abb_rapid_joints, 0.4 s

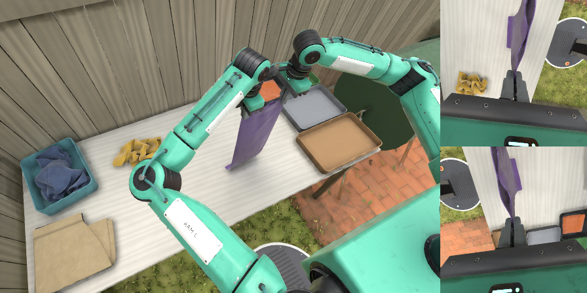R joints 90 31 -73 99 91 -102 -22, 591 -100 469, 6 7 -100, 100 0 6, 3. L joints 84 22 -65 96 85 -108 -19, 589 50 470, 6 -7 -100, -100 0 -6, 3. Torso joints 805. Base. Camera 181 355 1067, 47 -25 -85, -44 -90 2
T_ROB_R: MoveAbsJ [90.2,30.6,-73.2,98.8,90.8,-101.6,-22.0], vmax, fine, tool0;
T_ROB_R: g_MoveTo 2.8;
T_ROB_L: MoveAbsJ [84.3,22.0,-65.2,95.9,84.5,-108.0,-18.7], vmax, fine, tool0;
T_ROB_L: g_MoveTo 2.8;
Set_torso [805.4];
Set_base [0.0,0.0,0.0];

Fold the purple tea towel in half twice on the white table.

T_ROB_R: MoveAbsJ [95.3,31.3,-76.0,96.5,97.0,-101.8,-20.0], vmax, fine, tool0;
T_ROB_R: g_MoveTo 2.1;
T_ROB_L: MoveAbsJ [92.1,21.2,-71.6,90.7,92.7,-104.9,-22.9], vmax, fine, tool0;
T_ROB_L: g_MoveTo 2.0;
Set_torso [806.5];
Set_base [0.1,0.0,0.0];
